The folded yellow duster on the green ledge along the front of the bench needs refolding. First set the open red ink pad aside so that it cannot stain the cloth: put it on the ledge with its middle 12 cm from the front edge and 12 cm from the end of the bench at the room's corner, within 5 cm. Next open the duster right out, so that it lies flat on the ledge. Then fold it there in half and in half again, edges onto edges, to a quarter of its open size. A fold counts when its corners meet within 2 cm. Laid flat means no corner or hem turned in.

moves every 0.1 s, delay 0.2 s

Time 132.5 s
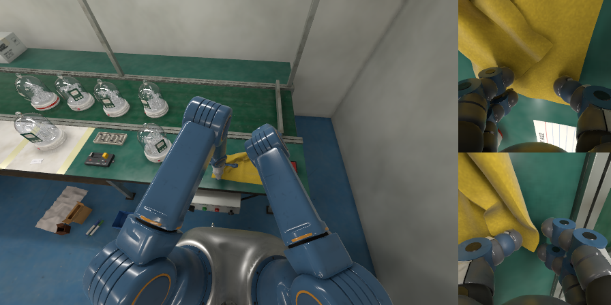C555 R547702396503593537510463592030t500471615i516524617m484522617e525600322 L489703365503596526489527404040t500532616i515470617m485469618e488577325

hold
Rt500498501i500501500
hold
Rt500497501
hold
Rt500497501
R501495500
R501485501t500497501
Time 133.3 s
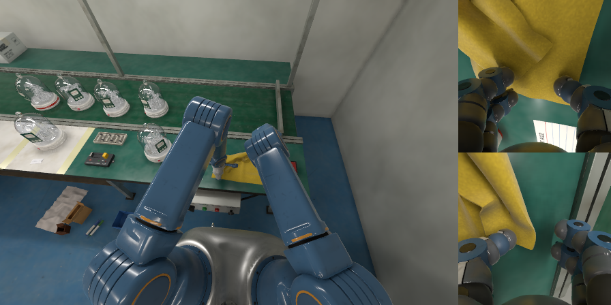C555 R547702396503593537510463592039t500469616i515530617m485530617e525600322 L489703365503596526489527404040t500532616i515470617m485469618e488577325

R499477494499500500500t500499500 L500498499
R497475479498500500500t500501500 L500494499
R495479465496500500500 L497492501t500500501
R495488456495500500500e499460494 L493493503t500499500
R495498453495500500500 L491496506
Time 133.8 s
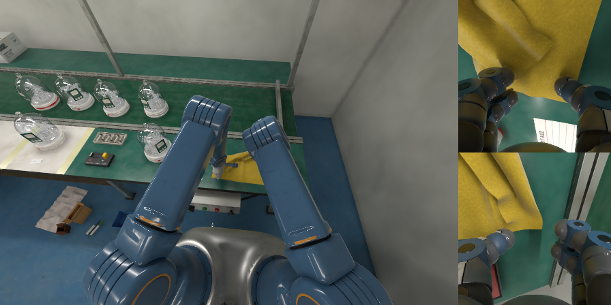C555 R546692388503594534510466594041t500467616i515530617m485530617e522585320 L488701365503596527489527404041t500533616i515470617m485469618e487575325

R495506453496500501500 L492498510
R495511459e533481502 L495500511
R496514468498500500500 L499501508
R498516475 L500502506
R497515484500500500500 L500502503
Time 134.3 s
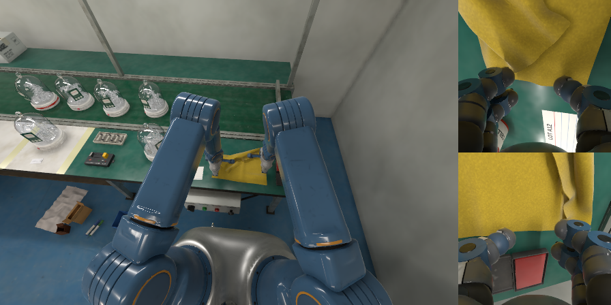C555 R543695366503596529510471595040t500468616i515530617m485530617e531572320 L485700370503596526489527404040t500532616i515470617m485469618e480575328

R499513492
R501509496 L501500500
hold
hold
R499499499
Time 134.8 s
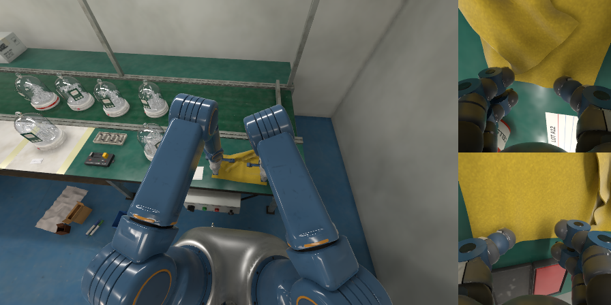C555 R543701361502596528510471595040t500468616i515530617m485530617e522578319 L485701370503596526489527404040t500532616i515470617m485469618e480576328

hold
hold
R500500500
hold
hold
hold
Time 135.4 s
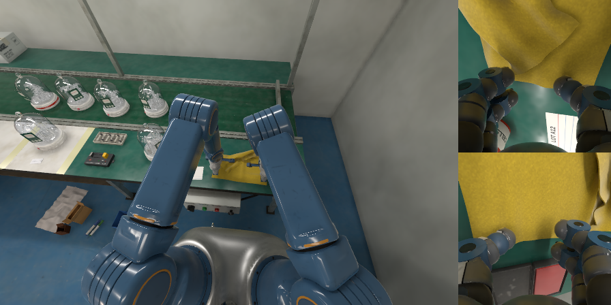C555 R543701361503596528510471595040t500468616i515530617m485530617e522578319 L485701370503596526489527404040t500532616i515470617m485469618e480576328

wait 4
R500503499 L500503500
R500506499 L500506500e498505502
R500505500 L500505499e496506503
R499503499 L500503498e498502501
R498502493 L499501492e499499500
R498501487 L497501484
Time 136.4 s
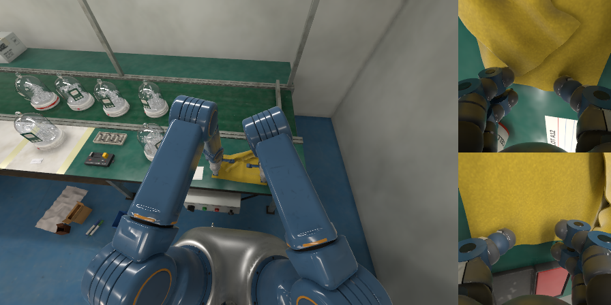C555 R543702361503596528510472595040t500468616i515530617m485530617e522580319 L485702370503596526490527404040t500532616i515470617m485469618e479578328

R497501483t500498500 L496500480
R497501482 L497500478
R497500481 L497500477t500502500
R497500481t500497501 L497500477
R497500482 L497500478
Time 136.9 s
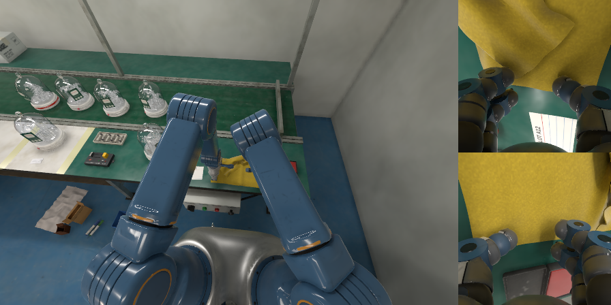C555 R542702353502596528510471595038t500469615i515530617m485530617e513581317 L483702361503596527489527404039t500531616i515470617m485469618e479575328

R497500482 L497500479
R498500485t500497501 L497500483t500502501
R498500489e487505494 L498500487
R499501494e491504496 L499500493e496500501
Re498502499
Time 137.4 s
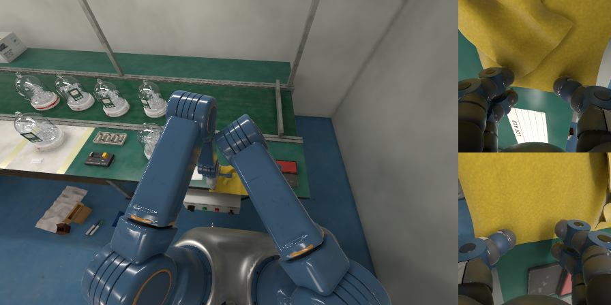C555 R540702344503596529510471595040t500468616i515530617m485530617e505582313 L482702351503596527489527404040t500532616i515470617m485469618e479573327

hold
L500501500
hold
hold
hold
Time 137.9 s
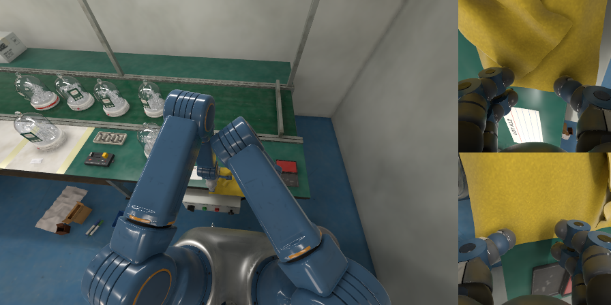C555 R540702343503596528510471595040t500468616i515530617m485530617e505582313 L481702349503596526489527404040t500532616i515470617m485469618e478573328

R500494495501500500500t500493500i500504500m500504500 L500495495t500505500i500496500m500496500
R498490488502499502500t500486500i500510500m500510500 L500489489502501498500t500512500i500490500m500491500
R496491479507497506500t500489500i500510500 L501490480507503492500m500491500
R496497471513495510500t500494500 L502496472512504488500t500507500
R497502471517495510500t500499500m500504500e485537495 L502501471515505486500t500502500
R498505474519496509500 L503505473517505487500
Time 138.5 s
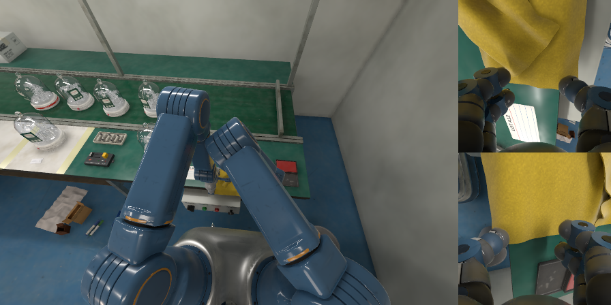C555 R539699337496593535509465593058t500458616i515538618m485538617e499585310 L481699343511594533489534407056t500541616i515462617m485463618e469572329

R498508481520497504500 L502508480520503491500
R499511487521499500500e500545496 L501510487521501495500
R499512491520499499500e509539501 L499511491520500498500
R500511493517500499500e515531505 L499511493518500498500
R500509495513500499500e515525504 L500509494514500498500
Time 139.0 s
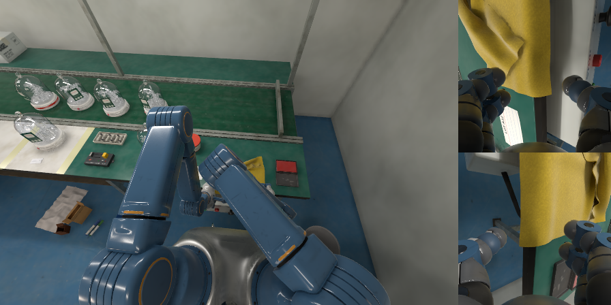C555 R538704326486574566508435575060t500457616i515540617m485540617e498608309 L483703332528574561492565425060t500542616i515460617m485460618e463596333

R499506496510500499500e512518503 L499506496510500499500
L499503498506500500500
R500501499502500500500 L500502499
hold
hold
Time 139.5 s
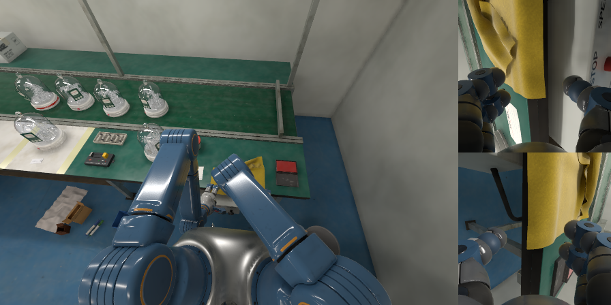C555 R538707324487561578507422562060t500457616i515540617m485540617e502616310 L482706330529560574493579439060t500542616i515460617m485460618e464609332

R500503502504500500500e509505504 L500502502504500499500
R500506504508500499500e518511507 L500505505509500499500
R501508507513500499500e522519506 L501508508513500499500
R501508510516500499500e524524503 L501508510515500499500
R501506512515500499500e525521503 L501506511515500498500
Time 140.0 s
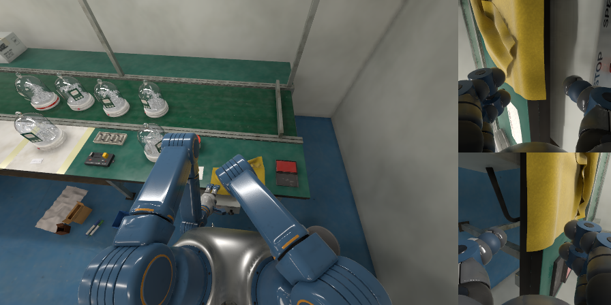C555 R538709325488554584506416554060t500457616i515540617m485540617e509621312 L482708331529553580494584446060t500542616i515460617m485460618e464617330

R502503513513500499500e521515503 L501503513513500498500
R502501511510500499500e513510501 L501501512510500499500
R501500508507500499500 L501500508507500500500
R500500504 L500500503
R500500501 L500500501501500500500
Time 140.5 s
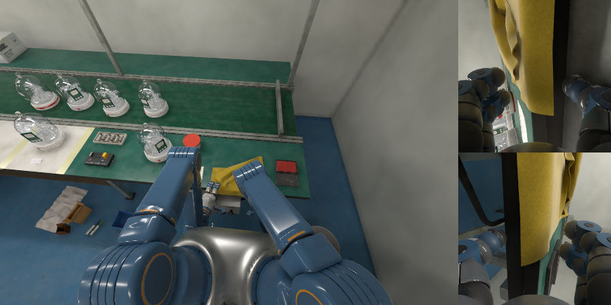C555 R538711331489532594504406533060t500457616i515540617m485540617e518629312 L483711337531532590496594467060t500542616i515460617m485460618e465626327

hold
hold
R500499500t500503500i500497500m500497500 L500500499t500497500i500503500m500503500
R500498499t500505500i500495500m500495500 L500499499t500495500i500505500m500505500
Ri500495500 L500499499t500495500
R499498498t500505500i500495500m500495500 L500498499t500495500i500505500m500505500
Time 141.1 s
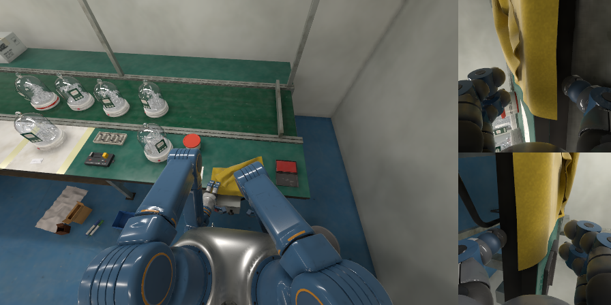C555 R539711332489531595504405531059t500458616i515540618m485540617e518629312 L483711338531530590496595469058t500541616i515461617m485461618e465627327

Rt500505500i500495500m500495500 L500498498t500494500i500505500m500506500
R500498499t500506500i500495500m500495500 L500498498t500494500i500505500
R500498499t500506500i500495500m500495500 L500498499t500494500i500505500m500506500
R500498499t500506500i500495500m500495500 L500498499t500494500i500505500m500506500
R500498499t500506500i500495500m500495500 L500498499t500494500i500505500m500506500
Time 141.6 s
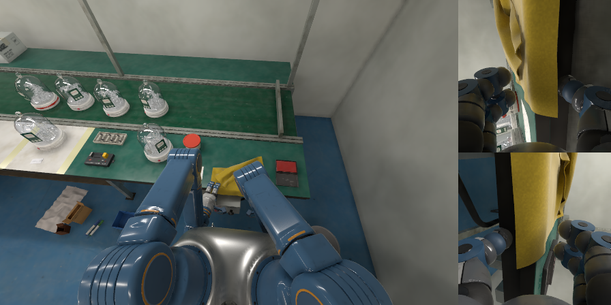C555 R538710331489531595504405531045t500466616i515533618m485533617e518628313 L483710337531530590496595469043t500533616i515467617m485468618e465626327

R500498499t500506500i500495500m500495500 L500498499t500494500i500505500m500506500
R500498498t500506500i500495500m500495500 L500498499t500494500i500505500m500506500
R500498498t500506500i500494500m500495500 L500498498t500494500i500505500m500506500
R500498499t500506500i500494500m500495500 L500498498t500494500i500505500m500506500
R500498499t500506500i500494500m500495500 L500498498t500494500i500505500m500506500
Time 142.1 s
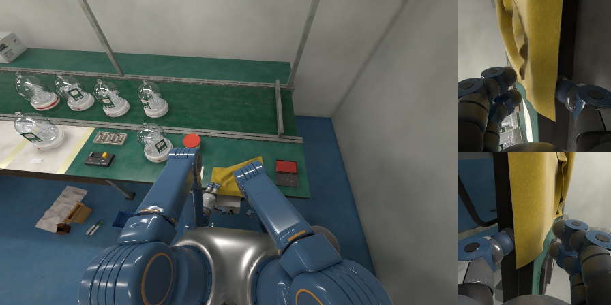C555 R538709331489531595504405531031t500474616i515527618m485527617e518628313 L483709337531530590496595469028t500525616i515473617m485475618e465626327

R500498499t500506500i500494500m500495500 Li500505500m500506500
R500498498t500506500i500494500m500495500 L500498499t500499499i500505500m500506499
Rt500501499i500494500m500495500 L500497499i500505500m500507500
R499498499i500494500m500495500 L500497499i500506500m500507502
Ri500493500m500495500 Li500506500m500507503
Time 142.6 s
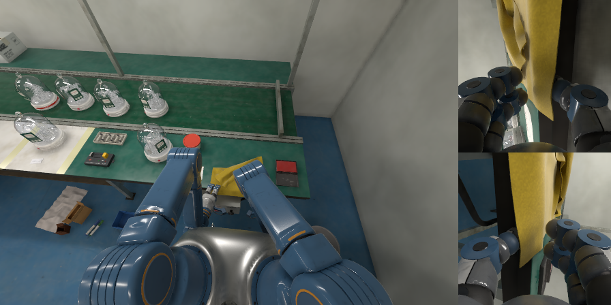C555 R538708330489531594504405532019t500478618i515519618m485521618e517628313 L483708336531531590496595469019t500523617i515480618m485483618e465625327

Ri500492502m500494500 L500499499i500506499m500508500
Ri500492501m500493502 Li500507502m500508498
Ri500492500m500493502 Li500507502
R500499499i500493498m500492501 Li500507501
R500498499i500495498m500493499 L500499500i500507498
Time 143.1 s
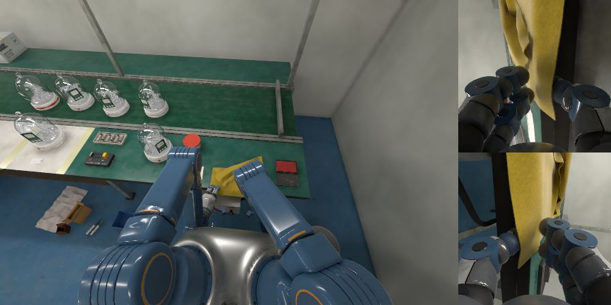C555 R538708330489531595504405531011t500479616i515512621m485514619e517627313 L483708336531530590496595469011t500522616i515486619m485491620e465625327

R500498500i500496498m500494498 L500498500i500506498
R500498500m500495498 Lm500501500
L500498499i500502499m500499501
R500498500 L500498499i500502499m500497502
Ri500504502 L500498500
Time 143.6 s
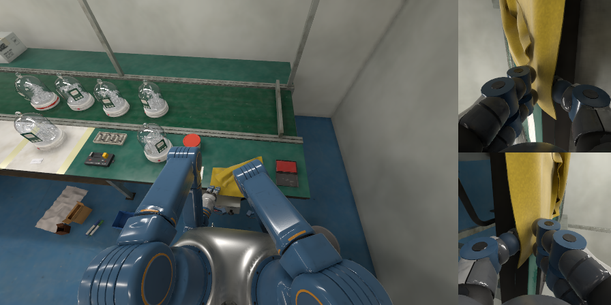C555 R538707330489531595504405531004t500479616i515505618m485507619e517627313 L483707336531530590496595469006t500522616i515493619m485493619e465625328

R500498500t500501500i500503502m500502501 L500498500
Rt500504498i500501500m500499500 L500498500t500498499i500498501m500501500
R500498499t500505500i500498499m500497498 L500498500t500495498i500501500m500504499
Rm500499499 Lt500495500
Rt500503501i500497499
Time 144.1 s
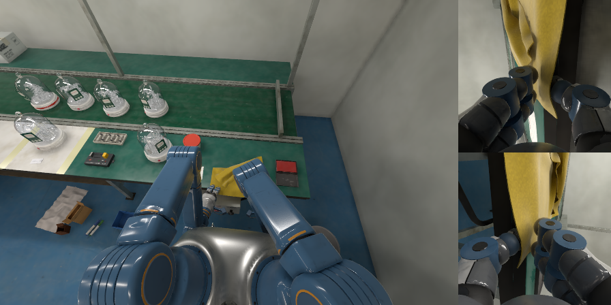C555 R538707330489531595504405531003t500481615i515507619m485506619e517626313 L483706336531530590496595469006t500521616i515494619m485492620e465624328

Rt500504500m500502501 Lt500497501
Rt500505500 Lt500496501i500503499m500502499
Rt500505500 Lt500495500
R500500501t500505500m500504502 Lt500494499
Rt500506500 Lt500493499
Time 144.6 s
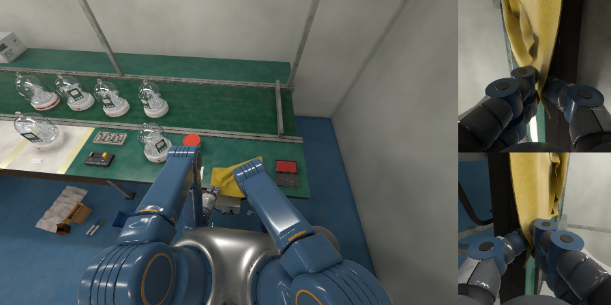C555 R538706330489531594504405531000t500486616i515503617m485506618e517626313 L483706336531530590496595469000t500517617i515496618m485496618e465624328

Rt500507499 Lt500493499
Rt500508499i500501501 Lt500493499i500499501
Rt500508498 Lt500496499
Lt500498498
Li500502499
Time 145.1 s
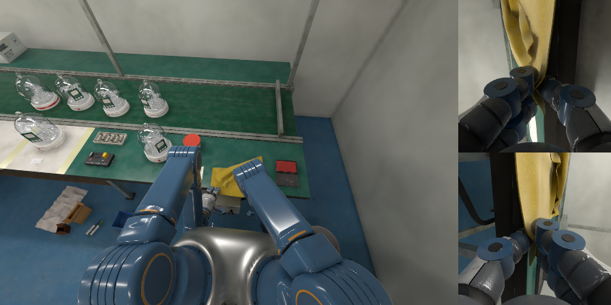C555 R538707329489531594504405532000t500489618i515506619m485509620e517626314 L483706335531531590496595469000t500513618i515494619m485496618e465624328

Ri500497499 Lt500493496i500505497m500503498
Lt500489495i500507496m500506497
Ri500499500 Lt500486493i500509495m500508495
Rt500505498 Lt500485492i500509495m500508495
Ri500498499
Ri500501501
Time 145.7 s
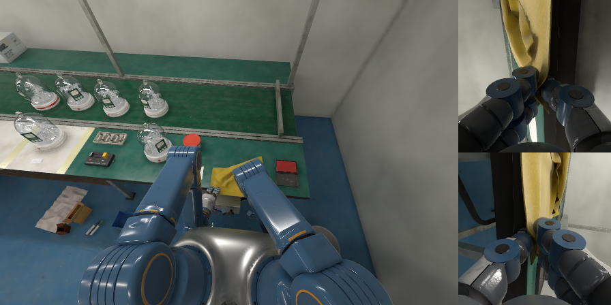C555 R538707329489532594504405532000t500491618i516507619m485510621e517626314 L483706335531531590496595469000t500512618i515496618m484497617e465624328

Rt500508495i500499499m500496498
Rt500512493i500496498m500493497
Rt500514491i499492496m500490495
hold
hold
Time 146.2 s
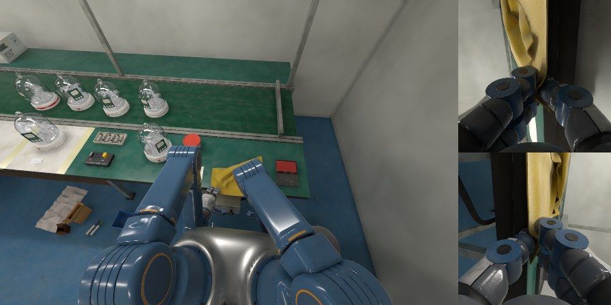C555 R538707329489532594504405532000t500493618i516508620m484510620e517626314 L483706335531531590496595469000t500512618i515496618m484497617e465624328

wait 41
R500498503
R500497504 L500498503
R500497504 L500496504
R500495505500500500500 L501495504500500500500
R501493505499500500500 L501493505499500500500
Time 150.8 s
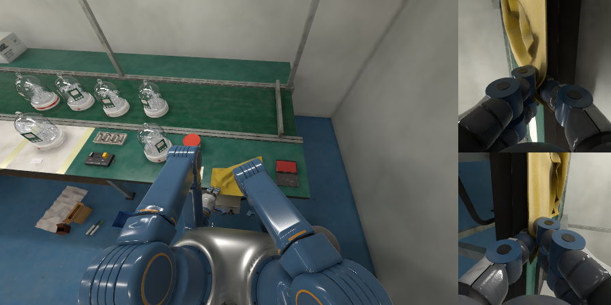C555 R538706329489532594504405532000t500493617i516507619m484510620e517626314 L483706335531531590496595468000t500512618i516496618m484497617e465624329

R501492505498499500500 L501491506498500500500
R500490502496499501500t500510494i499496498m501494497 L500490503496500500500t500489493i499508495m501507496
R500487502495500501500t500507496i499498499m501496498 L500488502495500501500t500491495i499506497m501505497
R500487503494500500500 L500487503494500501500t500492496m501504498
R500491502496500500500 L500491502i499505498
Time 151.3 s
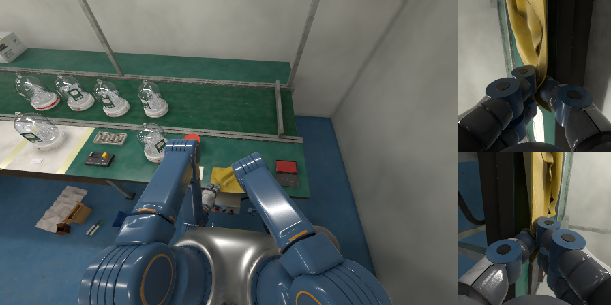C555 R538701331488537592504407537000t500493617i517507619m484510620e516618316 L483701337530537588496593463000t500512618i516496618m484497617e464615331

hold
hold
hold
hold
R501490504497500500500 L501489504497500500500
R501477508494500501500 L501477508494500500500
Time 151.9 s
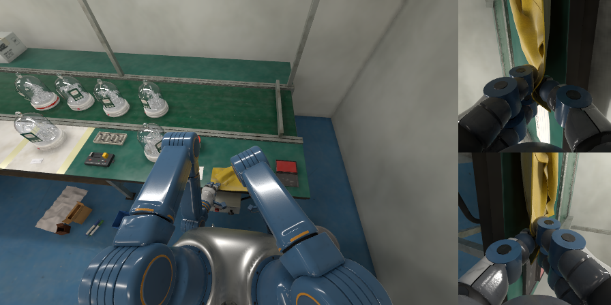C555 R538699332488540591504409541000t500493617i517507619m484510620e515614317 L483699338530540587495591460000t500511618i516495618m484497617e464611332

R502465513491500501500t500508496m501495498 L501465513491500501500t500492495i499507496m501505497
R502457518489500501500t500507496e493430500 L502456518489500502500e499422499
R502452524486500501500e495417492 L503452523486500502500e496409489
R503451528484500501500e503411484 L503452527484500501500e491406477
R503452530484500502500t500508495e512413477 L503452530484500501500t500491495i499508496m501506497
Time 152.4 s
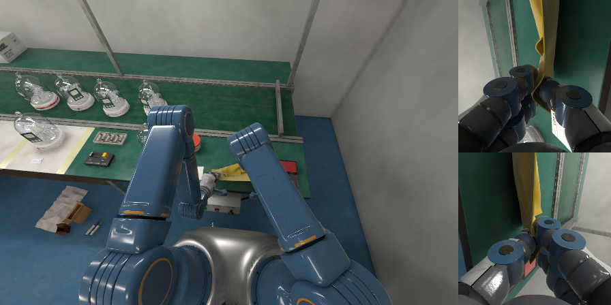C555 R539680340487556582506418557000t500493617i517507619m484510621e513582317 L484679346529556578494582444000t500511617i516495618m484496618e462577331

R503453531485501502500t500509494i498496498m501494497 L503453531485500502500t500490494i499508495m501507496
R503455533485500501500t500510494i498495498m501493497 L504454533485500502500t500489494i499509495
R504457535486500501500t500511493i498495497m501492496 L504456535486500501500t500488492i499509494m501508495
R506460539491500500500t500512493i498494497m501491496 L504459538491500501500t500487492i499510494m501509495
R506463542495500499500t500512492 L504463541495501501500t500488493i499509495m501508496
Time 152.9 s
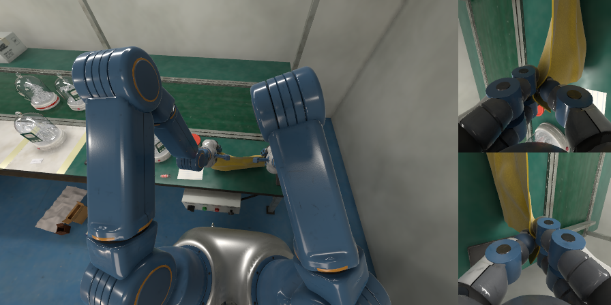C555 R541654359485576563509437577000t500494617i517507619m483510620e527542303 L486654365527575560492564423000t500511618i516495618m484497617e455540312

R505469542497500500500t500510493i498494497m502492496e539487492 L504469542t500492495i499507496m501505497
R504473541498500500500t500509494e545496498 L503473541498500500500t500492496i499506497
R504478541500500500500t500508495i498496498m502494497e547504503 L504478541500500500500
R506482543504500499500t500508496e530511508 L505484542503500500500
R505489541505500499500t500507496i498498499m502495498 L504491540505500500500
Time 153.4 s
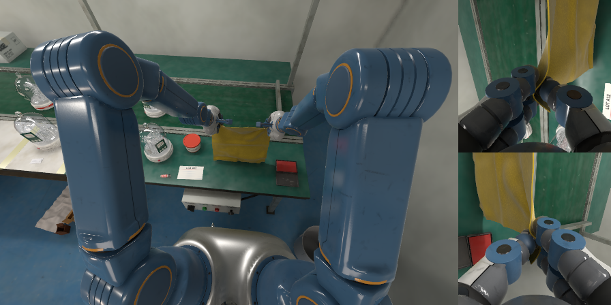C555 R544638382485579559509441580000t500494617i517507619m483510620e551536299 L488637388527578556491560420000t500511618i516495618m484496618e453537310

R502496536505500500500t500508495i498497498m502494497 L502496536505500499500m501505497
R500499529505499500500t500508495i498496498m502492497 L502498529505500499500t500491495i499507496m501506497
R502500520504500500500t500510494i498495497m502492496 L502499521504500500500t500491494i499508495m501507496
R503499512t500511493i498494497m502491496 L503499511503500500500t500490494i499509495
R501499505501500500500t500510493i498495497 L501499504t500493496i499507496m501505497
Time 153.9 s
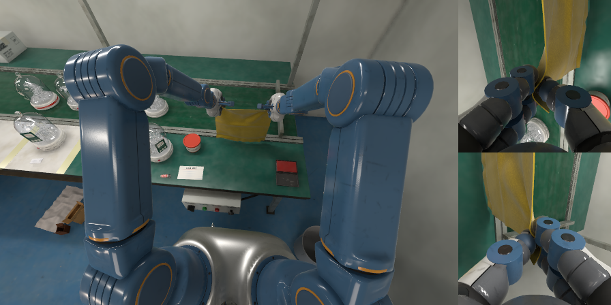C555 R546635400486574566508434575000t500494617i517507619m483510620e552544305 L490634406528574562491566425000t500511617i516495618m484496618e454544316

Rt500507496i498498499m502495498
hold
R500499499 L500500499
hold
hold
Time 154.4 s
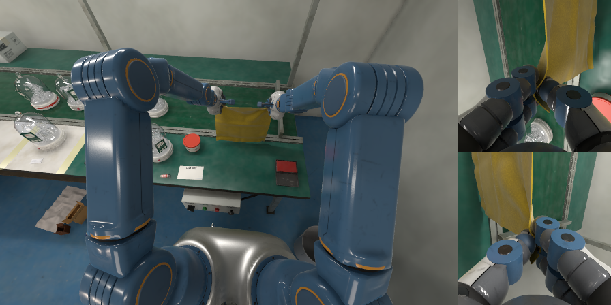C555 R546635401486573567508434574000t500494617i517507619m483510620e551544306 L490634407528573563492567426000t500511618i516496618m483496618e454545317

hold
hold
hold
hold
hold
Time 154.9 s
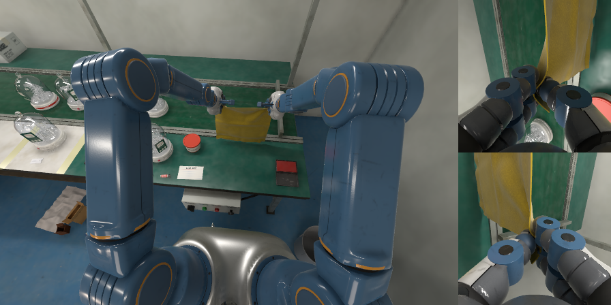C555 R546635401486573567508434574000t500494617i517507619m483510620e551544306 L490634407528573563492567426000t500511618i516496618m483496618e454545317

hold
hold
hold
hold
hold
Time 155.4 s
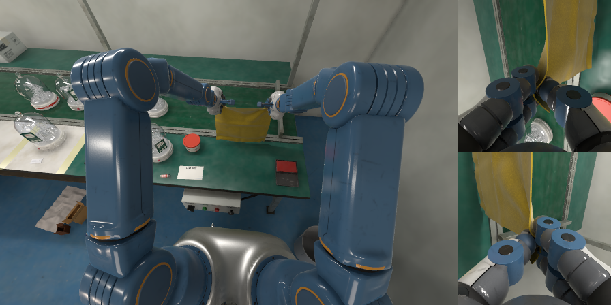C555 R546635401486573567508434574000t500494617i517507619m483510620e551544306 L490634407528573563492567426000t500511618i516496618m483496618e454545317

hold
hold
hold
hold
hold
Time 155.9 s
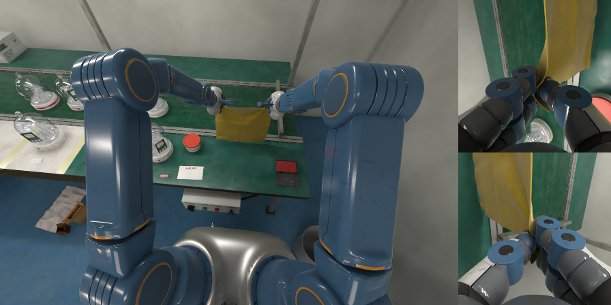C555 R546635401486573567508434574000t500494617i517507619m483510620e551544306 L490634407528573563492567426000t500511618i516495618m483496618e454545317

hold
hold
hold
hold
hold
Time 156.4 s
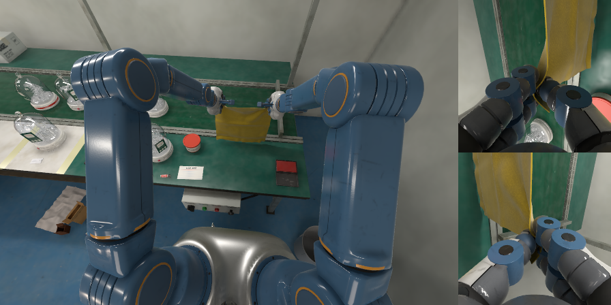C555 R546635401486573567508434574000t500494617i517507619m483510620e551544306 L490634407528573563492567426000t500511618i516495618m483496618e454545317

hold
hold
hold
hold
hold
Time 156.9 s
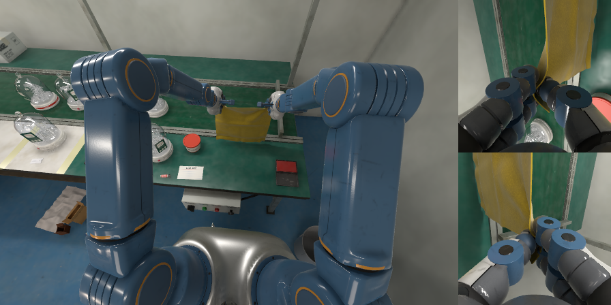C555 R546635401486573567508434574000t500494617i517507619m483510620e551544306 L490634407528573563492567426000t500511618i516495618m483496618e454545317

hold
hold
hold
hold
hold
hold
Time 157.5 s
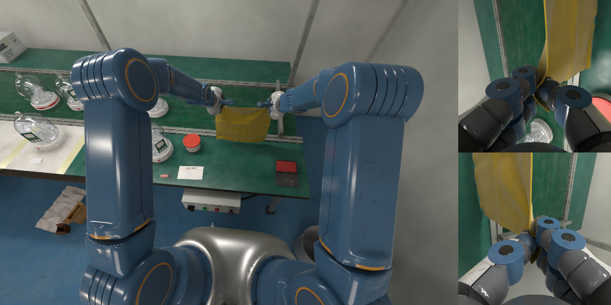C555 R546635401486573567508434574000t500494617i517507619m483510620e551544306 L490634407528573563492567426000t500511618i516495618m483496618e454545317

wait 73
R501499509502500500500 L501499509502500500500
R502498518504500499500 L502499519504500499500
R503498525506500499500 L503500526505500499500
R503500525507500499500 L502502526505500500500
R502509513 L502510513504500500500
R500517498501500500500t500508495i498496498m502494497 L500518497
